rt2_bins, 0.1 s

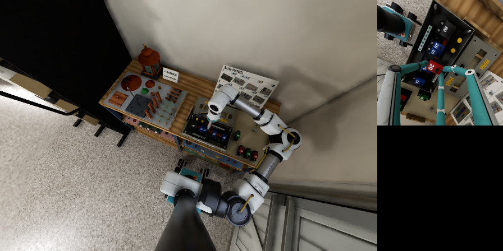R 470 -4 176, 8 -2 -100, 100 -4 8, 30, tips 0 -41 200, 9 8 200, -8 8 201. Base. Camera 90 14 989, 35 14 -93, 36 -93 0

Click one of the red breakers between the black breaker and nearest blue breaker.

0 126 139 126 128 127 128 234 128 128 128 128 128 128 128 128 128 128 128 128
